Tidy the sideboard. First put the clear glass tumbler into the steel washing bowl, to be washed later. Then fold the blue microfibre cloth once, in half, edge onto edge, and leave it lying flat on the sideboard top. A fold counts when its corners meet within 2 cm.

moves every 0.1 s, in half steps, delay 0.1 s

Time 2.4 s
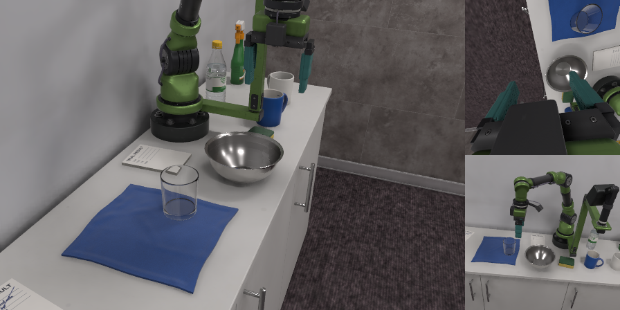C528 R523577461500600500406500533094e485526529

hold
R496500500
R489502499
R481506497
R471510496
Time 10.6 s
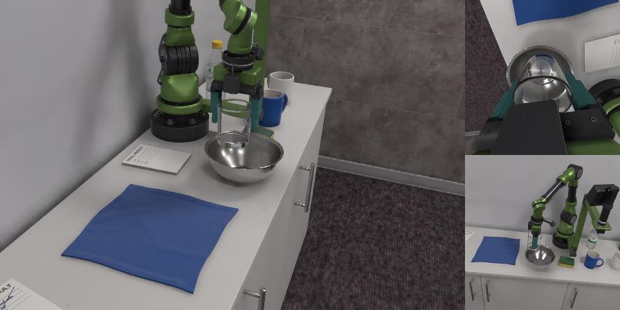C528 R507611490500600500406500533081e472518550

R522536532
R514544521
R507546513
R502546505
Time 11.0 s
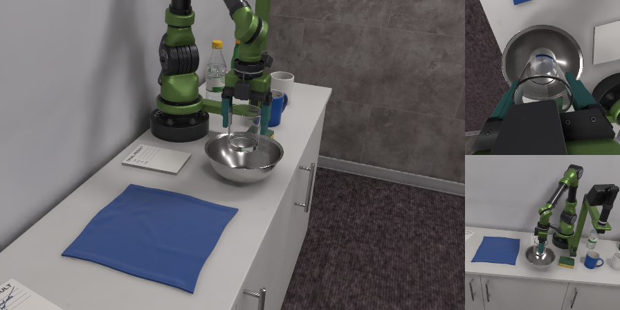C528 R512619497500600500406500533081e474518549

R500544500
R500538500
R500532500
R501524498
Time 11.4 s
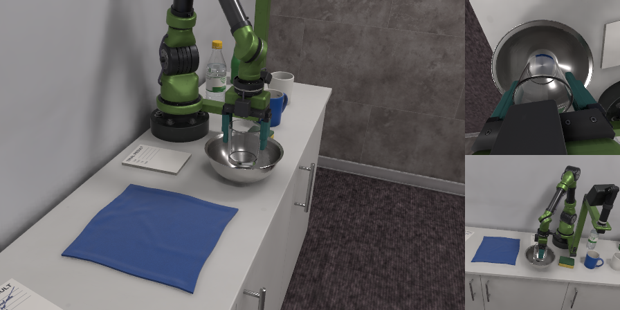C528 R512628498500600500406500533081e477520544

R501518498
R500512500
R500508500
hold
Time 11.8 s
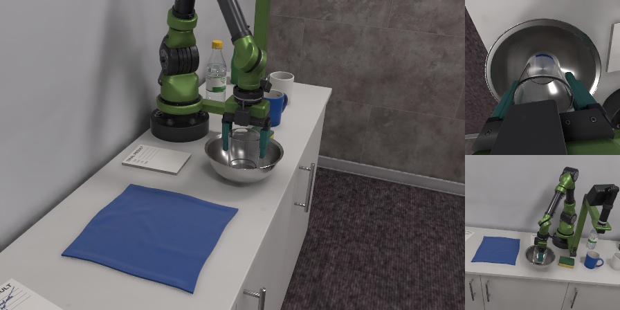C528 R512633497500600500406500533081e479521540

hold
hold
R500500500
R499502502503500499500
R498504504505500498500
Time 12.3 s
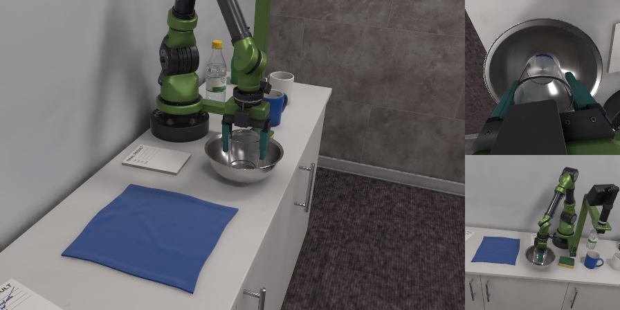C528 R512634497500600500406500533081e479521540

R498504504506500497500
R499504502506500497500
R502506501507500499500
R502504501504500500500
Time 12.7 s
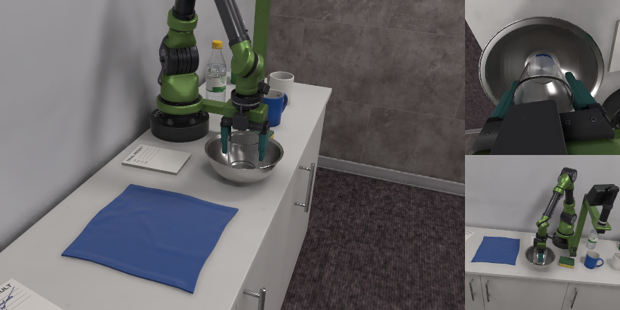C528 R512635498502600505406500533081e479521538

R499502502
R499504502
R500504500
R501504498
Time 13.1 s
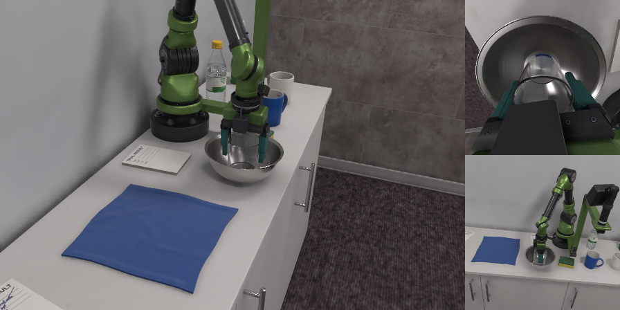C528 R512637498502600507406500533081e480522537

R501502498
R500502500
hold
R500502500
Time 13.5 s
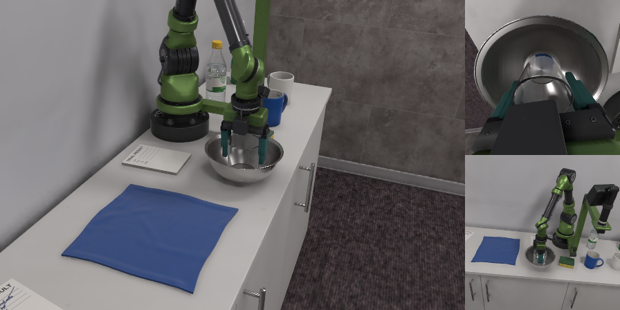C528 R512638498502600506406500533081e480522536

R500498500
hold
hold
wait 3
R500502500500500500514
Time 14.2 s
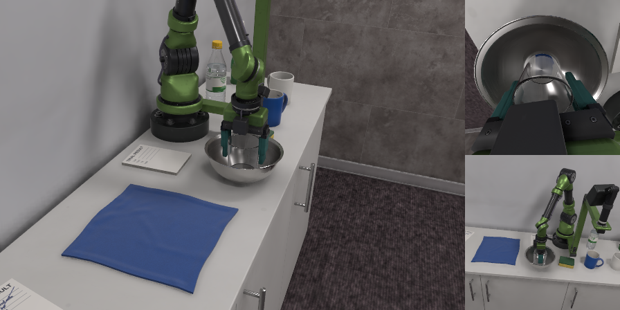C528 R512638498502600506406500533081e480522536

hold
hold
hold
hold
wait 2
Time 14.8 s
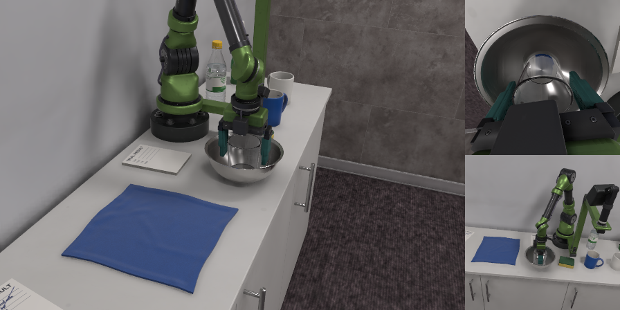C528 R512638498502600507406500533094e480522536

R498496499
R498492499
R498486499
R500482500
R500476500
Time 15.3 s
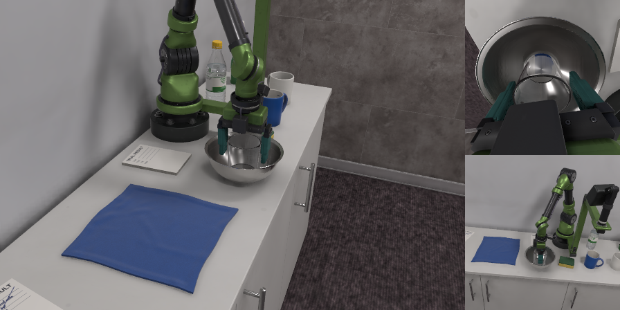C528 R512636498502600506406500533094e479522537

R500468500
R501460498
R501454498
R498452495
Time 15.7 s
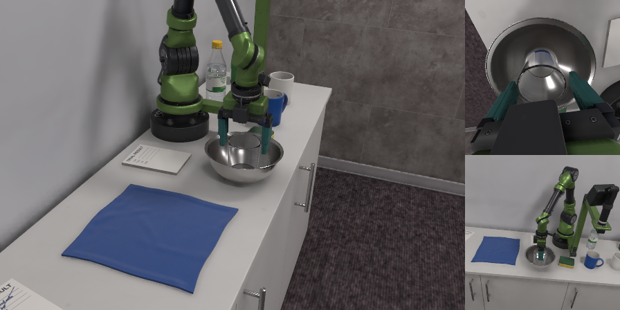C528 R512629498502600506406500533094e477520542

R497450489
R490450481500506500500
R481454472500510500500
R473466457500514500500
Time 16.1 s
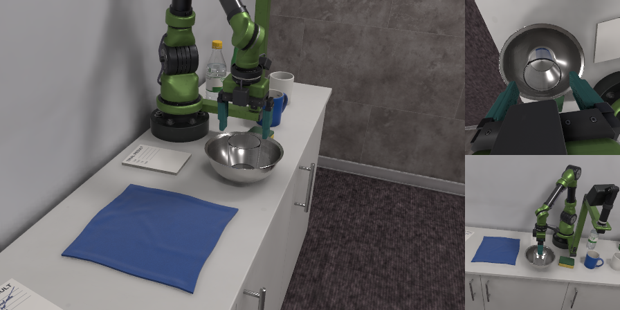C528 R511618496502600506406500535094e474519547

R466476444502520501500
R462486439501522503500
R459492436499524502500
R461498432499526502500
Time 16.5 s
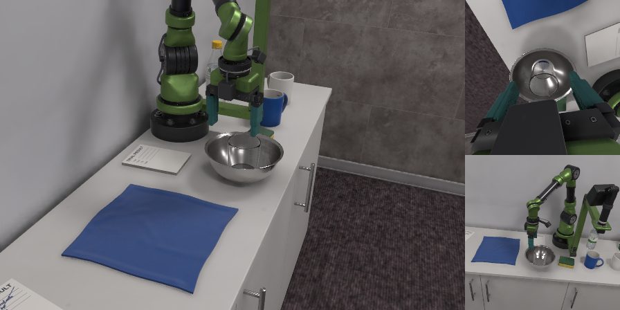C528 R505612486503600507411500546094e474519544

R464502431499528502500
R463506433497530501500
R461510432497530501500
R459512431499532502500
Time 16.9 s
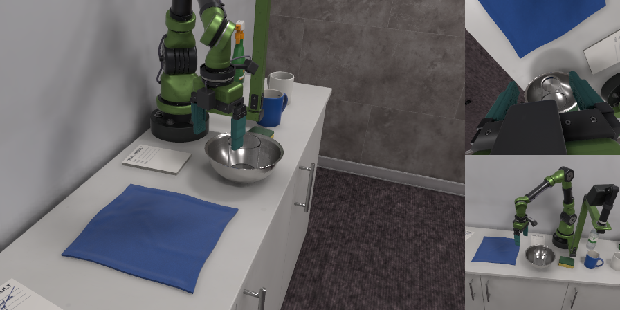C528 R495612469503600505424499565094e474522534

R457512432499532502500
R456510434499532502500
R457510435499534502500
R457512435497534501500
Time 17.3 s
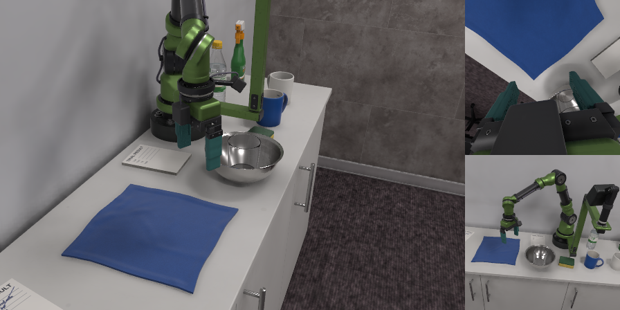C528 R486615454503600505442498582094e475527523

R456514434496534503500
R456516434498534504500
R457516435499534502500
R458516437497534501500
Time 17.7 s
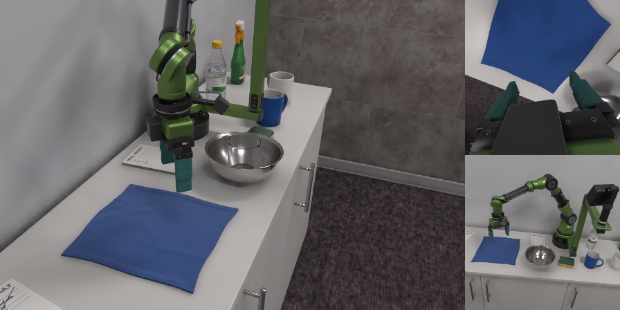C528 R476618440502600503466498594094e474534511

R461516441497532501500
R464522445499532502500
R466528448499532502500
R472532458499530502500
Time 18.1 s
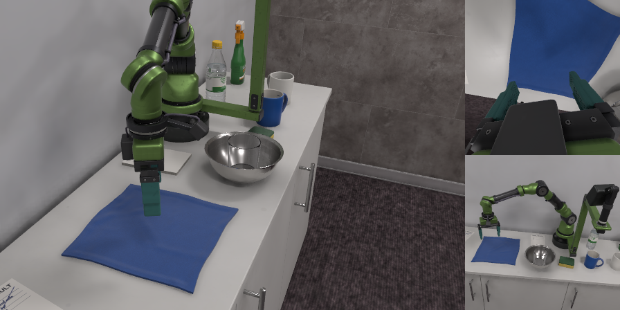C528 R467622427502600502491498600094e472544500

R477536466497528501500
R483538473497526501500
R484538478499526502500
R490538485499524502500
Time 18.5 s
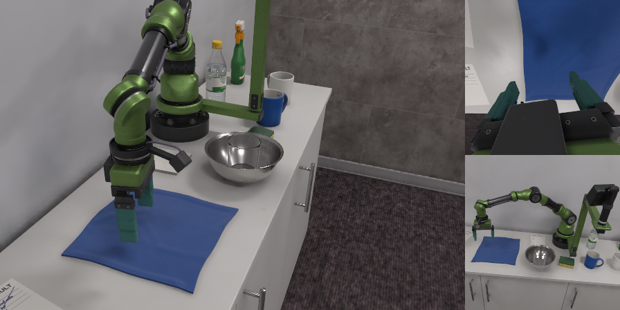C528 R462629419501600501513499599094e470553493

R494534490499520502500
R496528495499518502500
R498522499497516501500
R500516500
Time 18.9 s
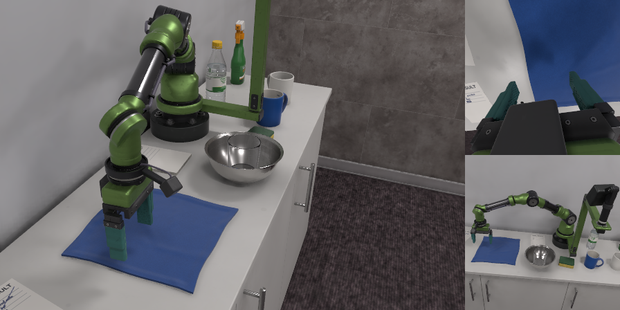C528 R460637416500600501530499596094e470558490

R500510500500502500500
hold
hold
hold
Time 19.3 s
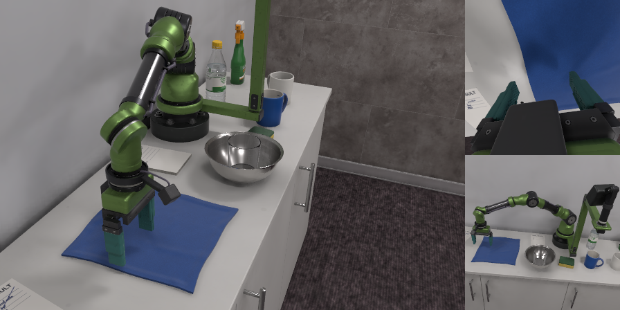C528 R460639417500600500533500594094e471559490

R501504498500500500495
R501508498
R502512496
R500516496
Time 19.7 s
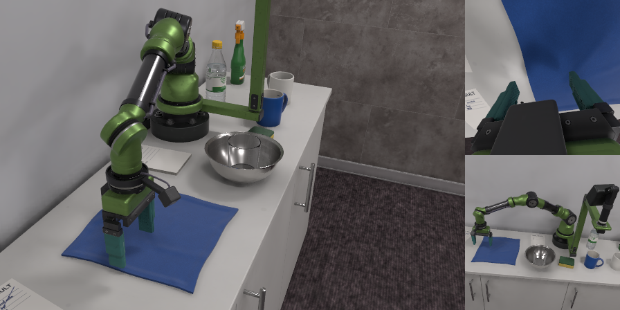C528 R460640416500600500533500594089e471560490

R499522497500500500495
R499524497
R501522498500500500495
R501518498
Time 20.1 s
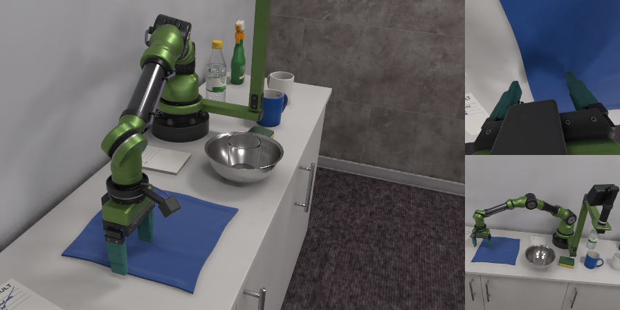C528 R460645416500600500533500594079e471562488

R500514500500500500495
R502508501
R502504501500500500495
hold
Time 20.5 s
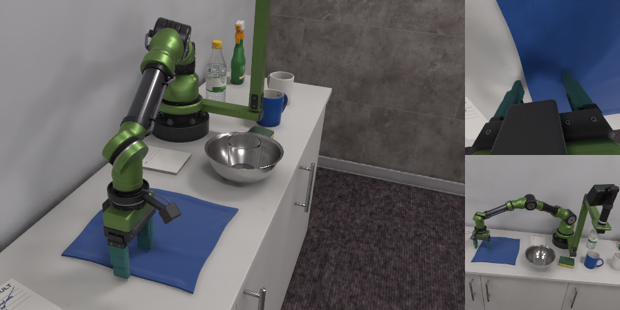C528 R460648416500600500533500594069e471564488

R500500500500500500495
hold
R500500500500500500495
R500502500
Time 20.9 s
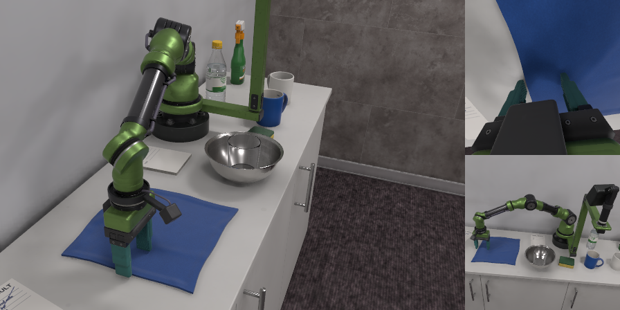C528 R460648416500600500533500594059e471564488

R500506500500500500495
R500506500
R500506500500500500495
R500508500
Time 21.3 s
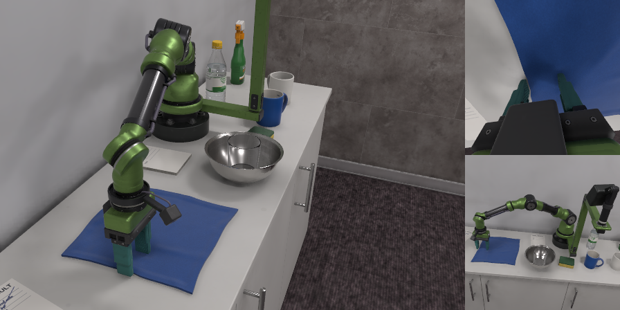C528 R460649416500600500533500594049e471564488

R500508500500500500495
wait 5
R500506500500500500495
hold
hold
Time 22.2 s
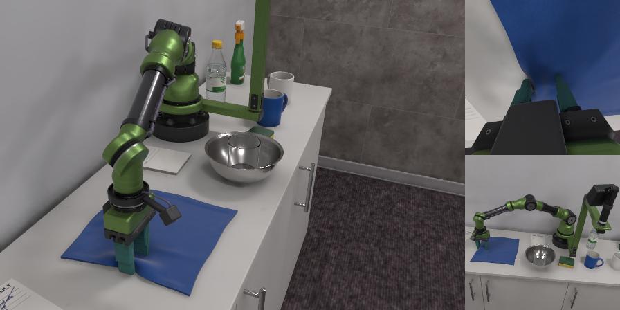C528 R460649415500600501533499594045e471564487

hold
R499506502499500502495
hold
R500508500500500500495
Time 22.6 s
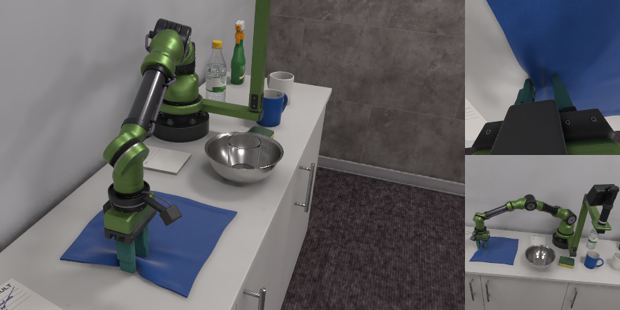C528 R460649415500600500533500594036e471564487

hold
R499506502500500500495
hold
R500506500500500500495
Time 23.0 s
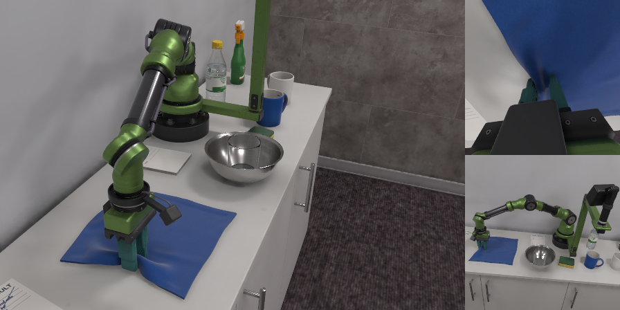C528 R460649416500600501533499594026e471564487

hold
R498506499499500502495
hold
R499506502500500500495
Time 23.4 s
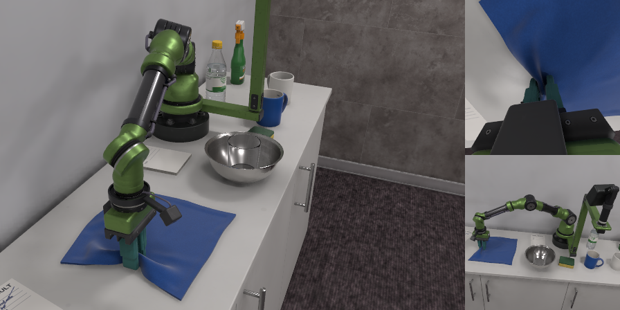C528 R460649415500600500534500594017e471564487

hold
R499506502500500500497
hold
R500508500500500500497
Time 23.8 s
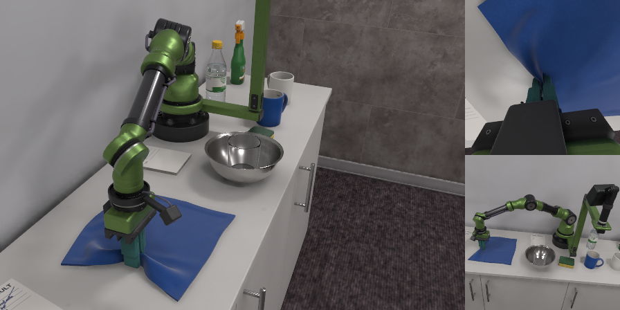C528 R460649416500600500534500594008e471564487

hold
R500506500
hold
hold
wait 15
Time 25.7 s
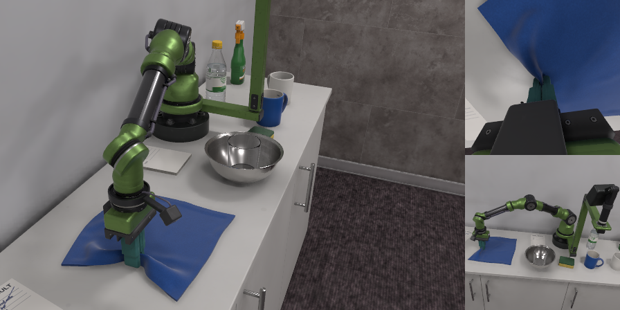C528 R460649415500600500534499594006e471564487

hold
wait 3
R498502499497498501500
R498498499495498502500
R498492499491500504500
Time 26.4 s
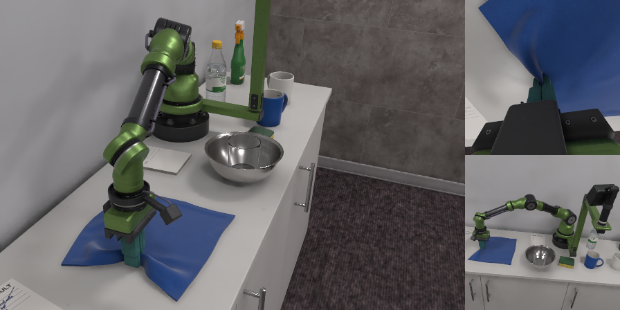C528 R460648415500600499533501594006e471564488

R497484501488500505500
R499478502486500504500
R502476505486500506500
R504472509483500507500
